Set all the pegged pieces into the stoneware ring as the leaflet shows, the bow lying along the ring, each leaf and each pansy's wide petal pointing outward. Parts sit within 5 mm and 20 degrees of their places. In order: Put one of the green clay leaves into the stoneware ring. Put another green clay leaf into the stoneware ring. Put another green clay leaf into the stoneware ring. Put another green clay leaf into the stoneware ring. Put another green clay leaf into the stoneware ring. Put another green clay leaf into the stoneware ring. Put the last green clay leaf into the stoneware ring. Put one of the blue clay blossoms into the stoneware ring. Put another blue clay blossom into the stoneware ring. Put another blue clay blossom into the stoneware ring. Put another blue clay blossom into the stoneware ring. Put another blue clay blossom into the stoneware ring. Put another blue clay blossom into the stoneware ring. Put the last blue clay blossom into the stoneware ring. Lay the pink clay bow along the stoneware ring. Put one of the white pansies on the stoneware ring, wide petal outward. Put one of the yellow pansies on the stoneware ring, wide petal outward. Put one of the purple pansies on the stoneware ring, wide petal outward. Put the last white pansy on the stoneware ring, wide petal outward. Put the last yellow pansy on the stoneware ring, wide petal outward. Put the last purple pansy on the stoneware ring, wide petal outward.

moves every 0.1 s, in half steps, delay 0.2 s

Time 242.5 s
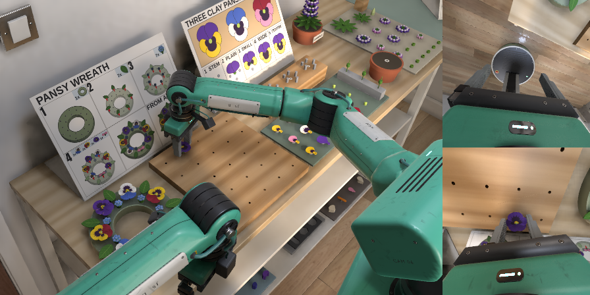C546 R485743487500600500453500412044e577690471 L504696357500600499552501585110e438657295

R501450495
R501450483500496500500
R502458468502492499500
R499470444502484499500
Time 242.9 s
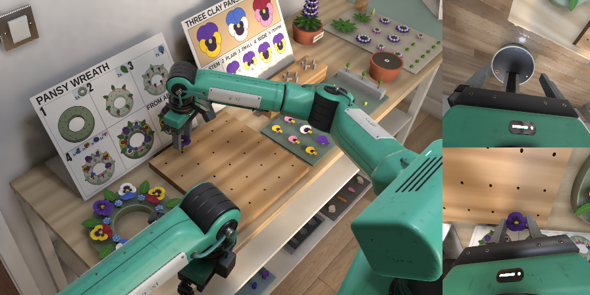C546 R485735486500600500453500412044e577688472 L504696357500600499552501585110e438657295

R498480424500478500500
R498490405500472500500
R500496392499470498500
R499498386499468498500
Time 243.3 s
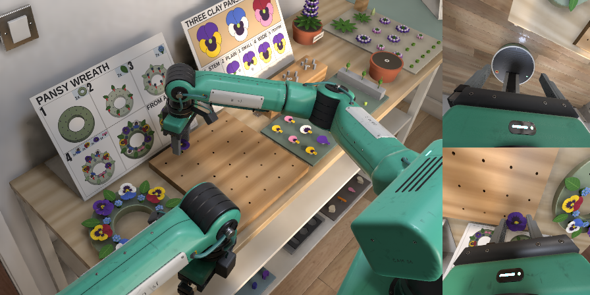C546 R485730474500600501465500406044e577686472 L504696357500600499552501585110e438657295

R499498386499468498500
R499500386500468500500
R500500388498468501500
R499502402498472501500
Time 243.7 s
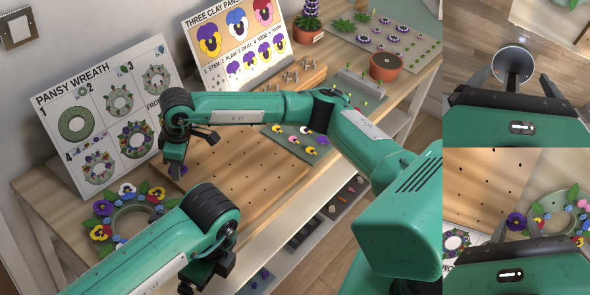C546 R484730451500600501488501401044e574688471 L504696357500600499552501585110e438657295

R500506416499476498500
R500516439499482498500
R499524461500488500500
R501526478
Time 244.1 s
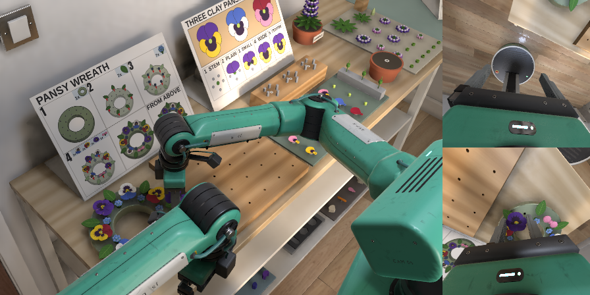C546 R484731431500600500507500400044e568691468 L504696357500600499552501585110e438657295

R501522490500498500500
R500512496
R501502497
hold
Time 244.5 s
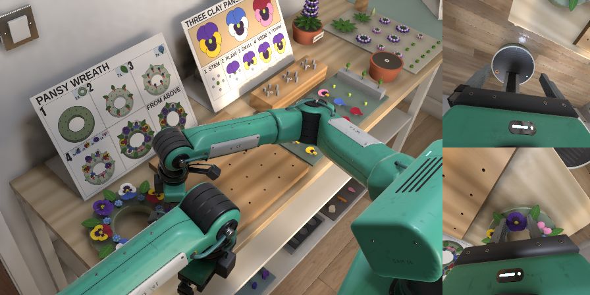C546 R484736428500600500511500401044e567694467 L504696357500600499552501585110e438657295

R502498499
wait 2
R499498498
R493500497
R491500496
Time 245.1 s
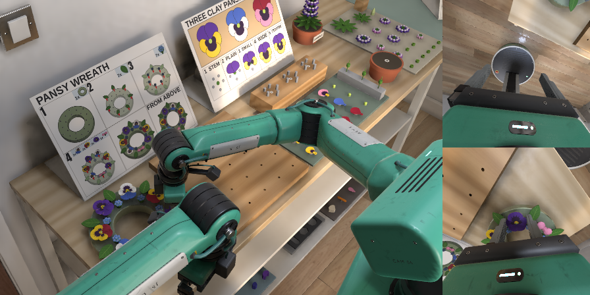C546 R484737428500600500511500401044e567694467 L504696357500600499552501585110e438657295

R490500495
R491500496
R493502497
R496506498
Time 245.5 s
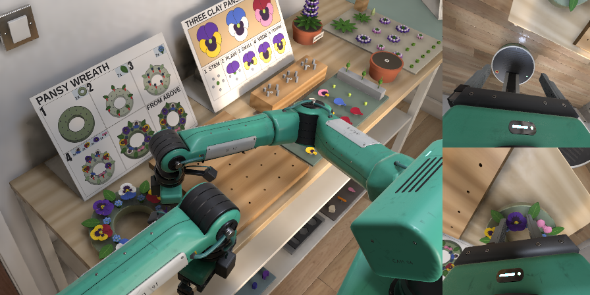C546 R482737427500600500511500401044e565694466 L503696357500600499552501585110e438657295

R499510498
R502510499
R502510499
R502510499
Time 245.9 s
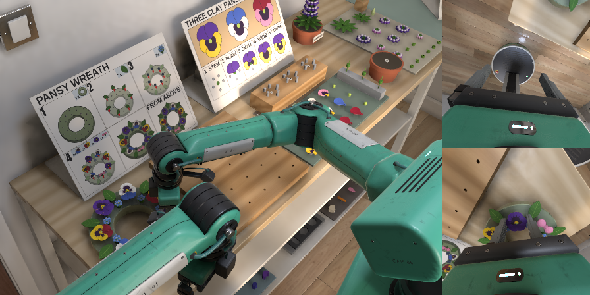C546 R481739427500600500511500401044e564695465 L504696357500600499552501585110e438657295

R501510497
R501510497
R501510497
hold
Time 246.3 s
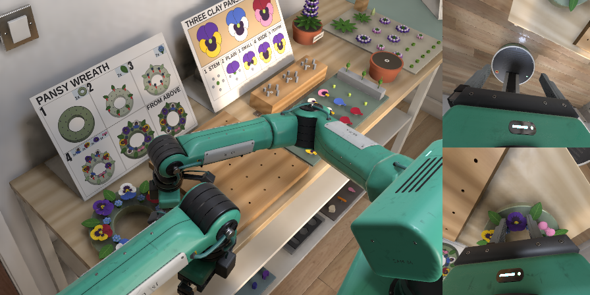C546 R481741427500600500511500401044e565696465 L504696357500600499552501585110e438657295

R502502499
hold
hold
R502498499
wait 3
R501498497500500500514
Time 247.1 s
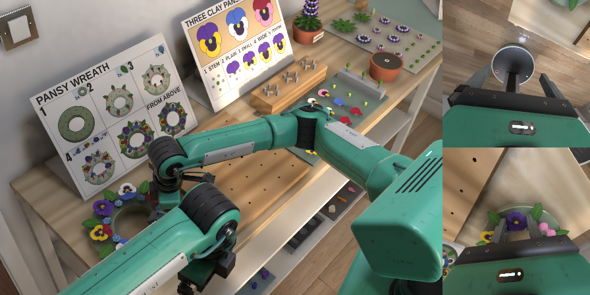C546 R481742427500600500511500401044e565696465 L503696357500600499552501585110e438657295

R501498497500500500511
hold
hold
R502494499
R502482499
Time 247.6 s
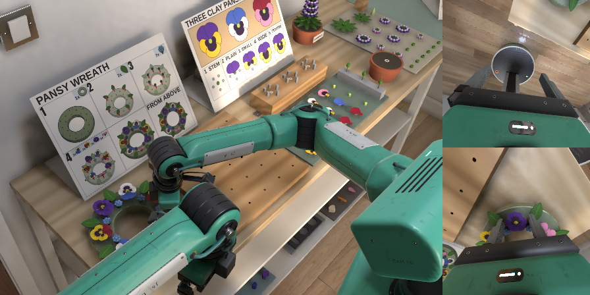C546 R481742427500600500511500401055e565696465 L503696357500600499552501585110e438657295

R501464497
R496446498
R484428496500500500540
R454416493500500500540e446444493
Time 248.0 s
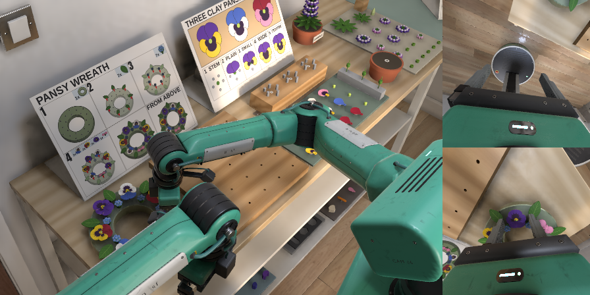C546 R481737427500600500511500401055e564695465 L504696357500600499552501585110e438657295

R425408489500500500540e424428483
R409410485500498500528e410416471
R409416485e415418465
R421428490501500502500
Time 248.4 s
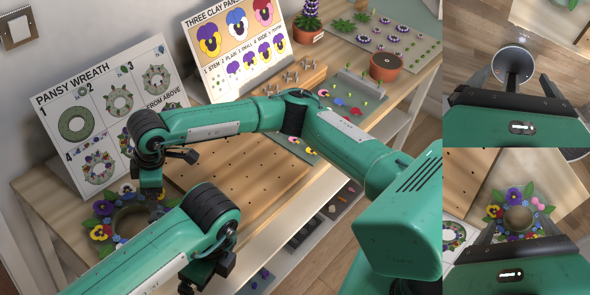C546 R469720426500600500511500401105e554684464 L504696357500600499552501585110e438656295

R441444491
R464464494
R480480498
R493490500
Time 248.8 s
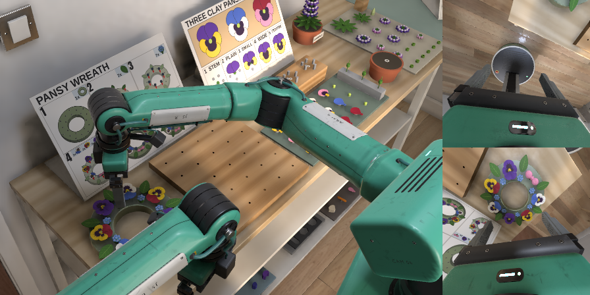C546 R454707424500600500512500401110e539671457 L503696357500600499552501585110e438656295

hold
hold
hold
hold
R502500499
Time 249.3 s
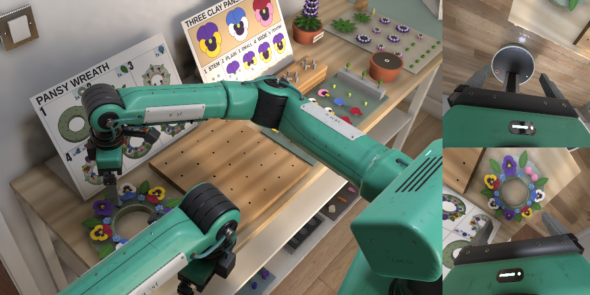C546 R452705424500600500512500401110e537669455 L503696357500600499552501585110e438656295

hold
hold
hold
hold
hold
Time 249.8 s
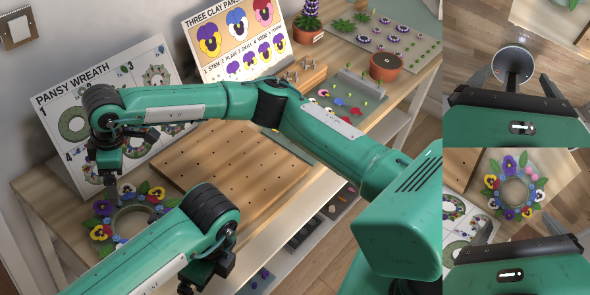C546 R452705424500600500512500401110e537669455 L503696357500600499552501585110e438656295

hold
hold
hold
hold
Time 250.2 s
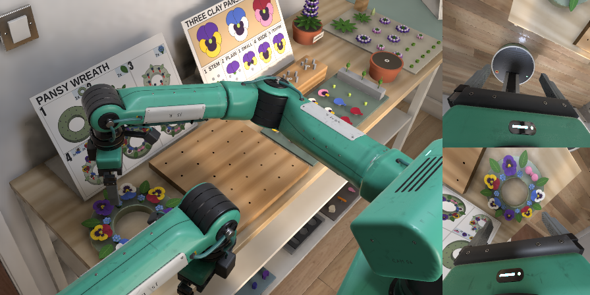C546 R452705424500600500512500401110e537669455 L503696357500600499552501585110e438656295

done
